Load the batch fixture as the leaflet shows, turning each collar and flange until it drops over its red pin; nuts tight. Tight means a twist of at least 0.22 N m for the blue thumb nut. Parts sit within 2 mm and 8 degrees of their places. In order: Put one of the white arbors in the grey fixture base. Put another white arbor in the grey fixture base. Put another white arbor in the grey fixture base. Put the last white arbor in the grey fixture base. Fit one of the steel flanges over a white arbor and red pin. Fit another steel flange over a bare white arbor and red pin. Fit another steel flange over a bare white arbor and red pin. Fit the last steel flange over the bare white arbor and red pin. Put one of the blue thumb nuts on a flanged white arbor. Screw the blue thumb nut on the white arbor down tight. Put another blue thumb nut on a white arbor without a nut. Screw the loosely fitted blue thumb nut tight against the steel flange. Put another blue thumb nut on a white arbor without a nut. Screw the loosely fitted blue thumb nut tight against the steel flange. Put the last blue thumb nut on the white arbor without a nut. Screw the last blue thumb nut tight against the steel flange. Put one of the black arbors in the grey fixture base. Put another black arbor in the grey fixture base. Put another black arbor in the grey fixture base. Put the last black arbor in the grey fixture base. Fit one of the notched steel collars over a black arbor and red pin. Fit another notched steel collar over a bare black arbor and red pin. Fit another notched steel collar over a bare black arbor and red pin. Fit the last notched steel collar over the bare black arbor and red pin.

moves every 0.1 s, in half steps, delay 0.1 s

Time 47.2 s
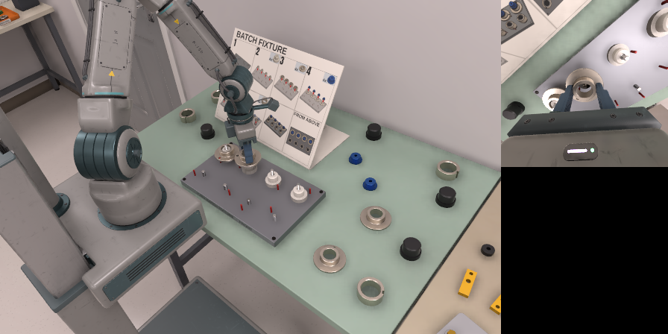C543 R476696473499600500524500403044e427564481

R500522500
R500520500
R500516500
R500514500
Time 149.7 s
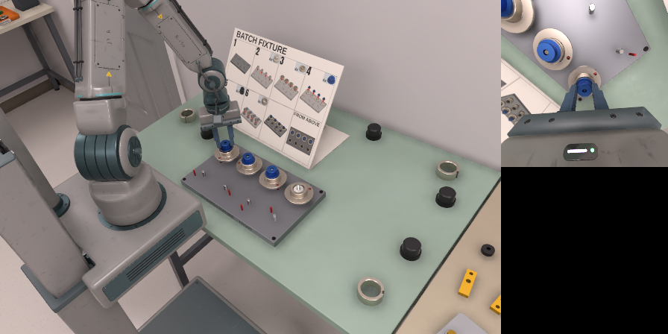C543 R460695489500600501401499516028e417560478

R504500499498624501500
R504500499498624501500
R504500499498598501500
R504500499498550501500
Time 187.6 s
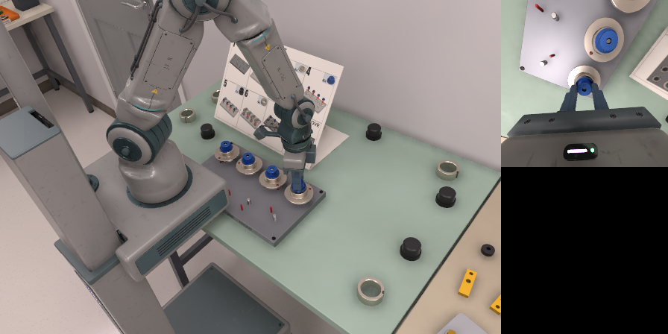C543 R509694442500600500554500584028e473556427

R500500500498620501500
R500500500499620502500
R501500502499620502500
R501500502499620502500
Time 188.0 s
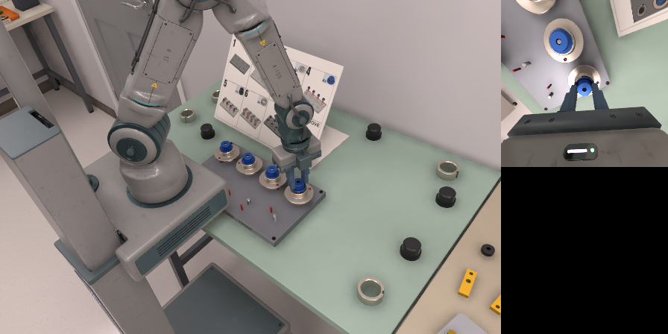C543 R509694441500600501597499523028e473555434

R501500502499618502500
R501500502499618502500
R502500501499620502500
R502500501499620502500
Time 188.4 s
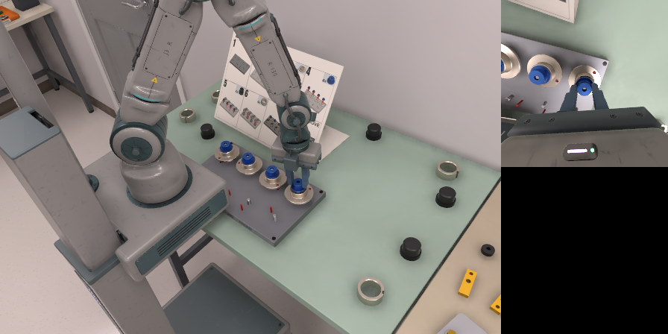C543 R509694441500600500580500440028e472555442

R502500501500620500500
R502500501500620500500
R502500501500620500500
R502500501500620500500
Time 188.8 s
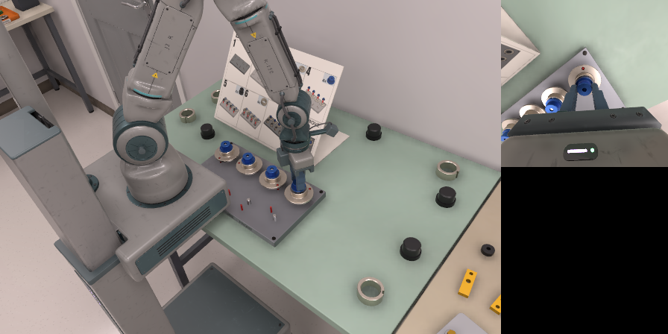C543 R509694442500600500494500400028e472556450

R502500501498620501500
R502500501498618501500e496510551
R502500501498618501500
R502500501498620501500
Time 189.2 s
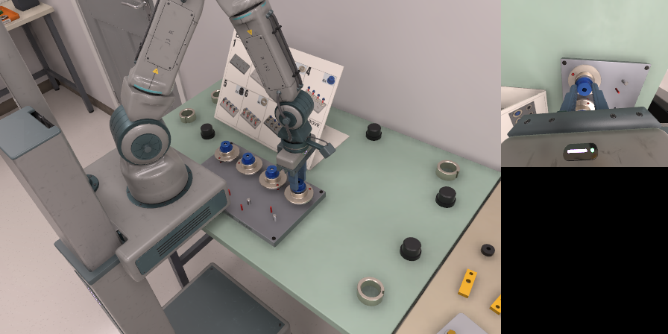C543 R509694442500600500427500432028e472558459

R502500501498620501500
R502500501498620501500
R502500501499620502500
R502500501499620502500
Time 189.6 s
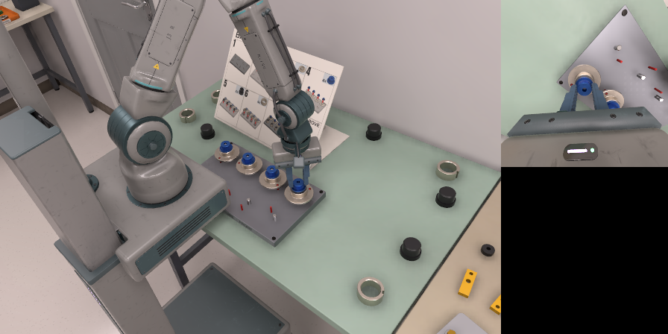C543 R509694442501600500401500513028e471560468

R502500501499620502500
R502500501498620501500
R502500501498620501500
R502500501500620500500
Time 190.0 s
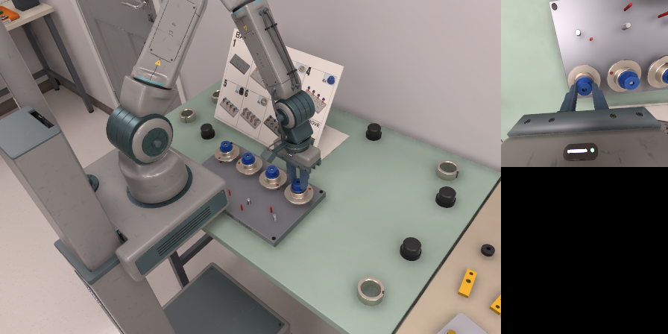C543 R509694442500600500446500584028e470566479

R502500501500618500500
R502500501498610501500
R502500501498572501500
R502500501500528500500
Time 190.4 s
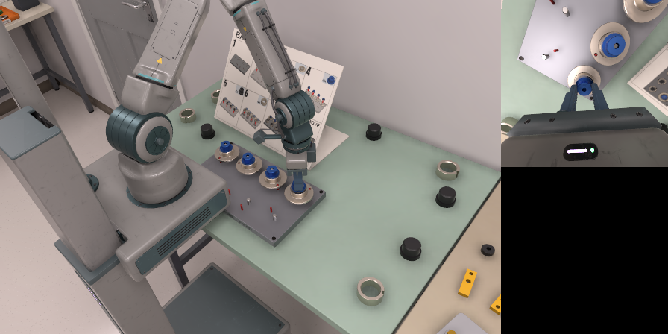C543 R509694442500600500524500597028e470571487

hold
hold
R502500501500498500514
hold
